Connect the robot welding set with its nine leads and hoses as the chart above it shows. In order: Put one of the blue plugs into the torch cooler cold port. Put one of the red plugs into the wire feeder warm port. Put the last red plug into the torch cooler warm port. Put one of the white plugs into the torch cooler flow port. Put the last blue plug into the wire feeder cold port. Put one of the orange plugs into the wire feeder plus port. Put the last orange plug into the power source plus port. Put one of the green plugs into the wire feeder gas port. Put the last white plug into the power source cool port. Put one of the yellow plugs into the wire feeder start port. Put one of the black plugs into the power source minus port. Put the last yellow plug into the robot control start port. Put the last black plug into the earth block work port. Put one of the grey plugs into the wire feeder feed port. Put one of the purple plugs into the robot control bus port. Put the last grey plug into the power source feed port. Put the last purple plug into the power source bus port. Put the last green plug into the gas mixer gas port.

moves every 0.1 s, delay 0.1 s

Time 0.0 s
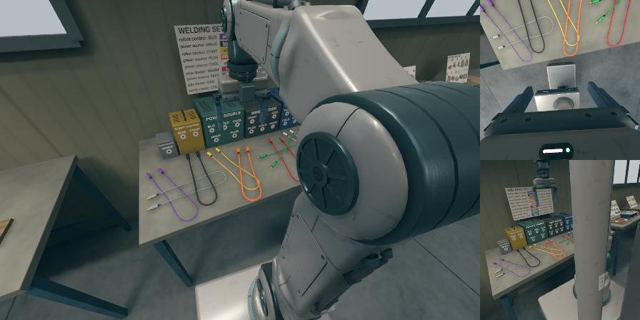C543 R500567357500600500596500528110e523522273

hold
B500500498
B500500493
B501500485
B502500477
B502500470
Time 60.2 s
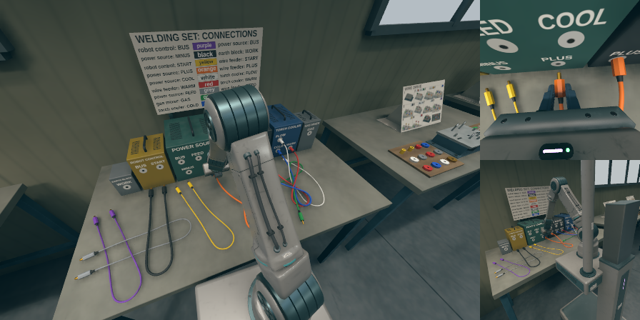C543 R467660399483587547594500534020e496539319

R495500512500501500500
R496499511
R496499510
R496500511
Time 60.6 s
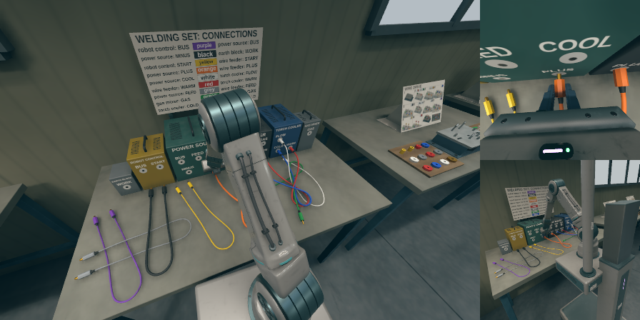C543 R466660404483587547594500534020e493542321

R496500513
R496500513
R495500516
R496500512
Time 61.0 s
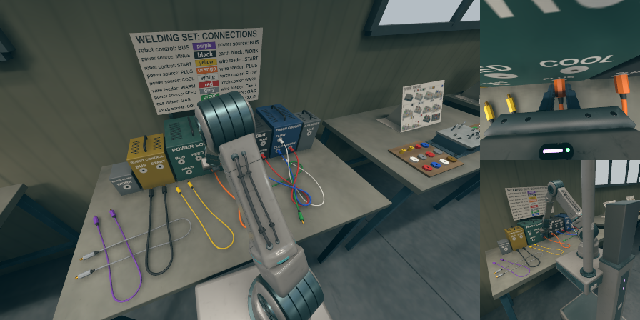C543 R465660407484588545594500534020e491544323

hold
hold
R498499505
R500499500
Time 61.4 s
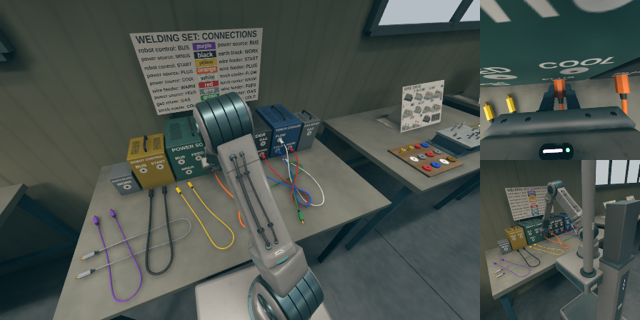C543 R464660407484588545594500534020e490544323

R501499498
hold
hold
R501499499500500500515
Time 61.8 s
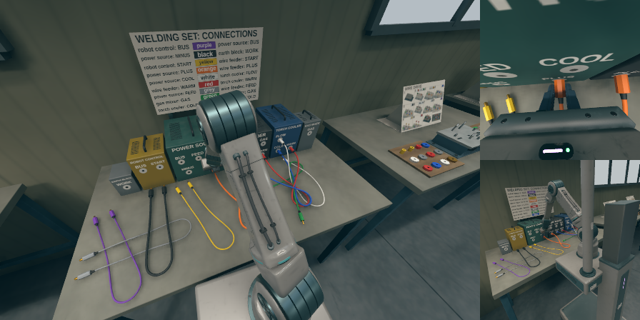C543 R465660406483587547594500534020e492543322

hold
hold
R500500500
R500499499
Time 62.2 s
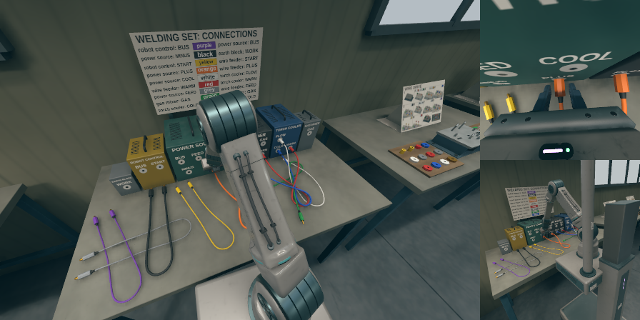C543 R465660406483587547594500534035e492543322

R503490494500498500500
R508482489500495500494
R514483487501489501500
R518491487501483501500e548487503
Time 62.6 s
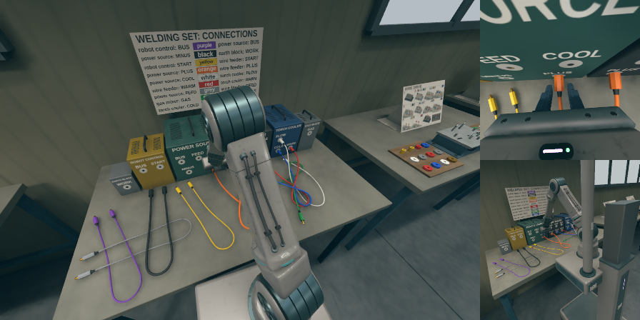C543 R467655403481587546592500538029e495540320

R520496489501480501500e552492507
R518499488501479501500
R519500489502480501500
R520501489501480501500
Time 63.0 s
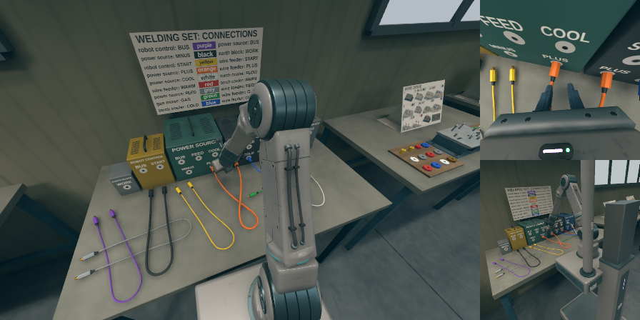C543 R475654398468586540578500562029e515537322

R519501489501479501500
R518501489501479501500
R520501489501480501500
R520502488500480501500
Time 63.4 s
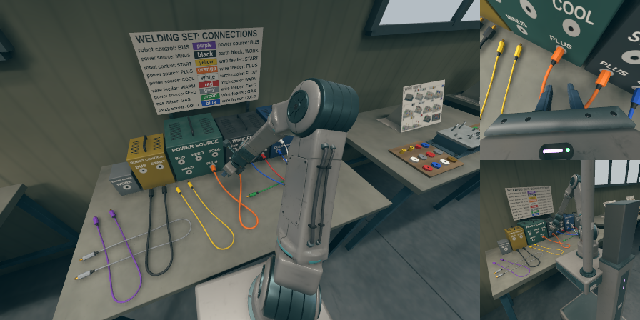C543 R482654393456585530557500582029e534538324

R520502488500480502500
R520502488500480502500
R520502488500480501500
R520502487500480501500
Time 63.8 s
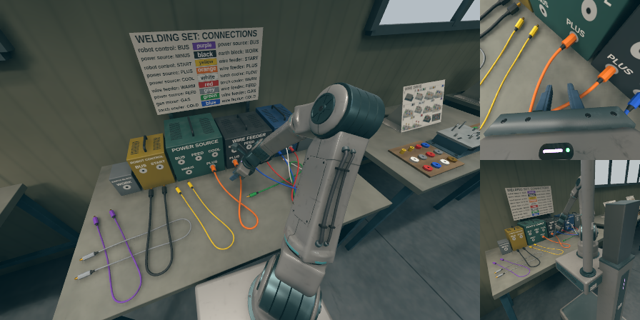C543 R491655388448583517531500595029e546541324

R520503487500480501500
R521502488500480502500
R521503488500479502500
R521502488500479501500
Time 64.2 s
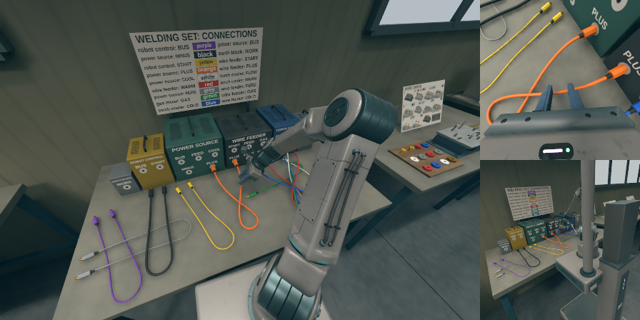C543 R499656383443582501502500600029e554544325

R521502487500480501500
R521502487499481501500
R521503487499481501500
R520502489499482501500
